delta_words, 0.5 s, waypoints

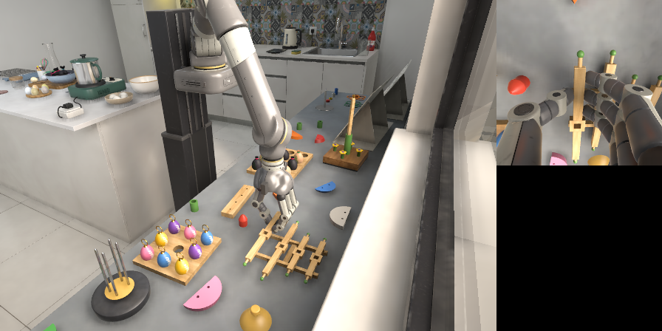R 58 593 751, 2 100 -5, 88 -4 -47, 11, tips 0 -19 176, 30 15 178, 0 15 178, -30 16 178. Base. Camera 1451, -2 48 88, 100 3 0

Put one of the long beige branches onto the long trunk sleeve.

R right 23 up 91 away 36 ccw 2 close 11t500513495i500494498m500493498r500493498 B500500500
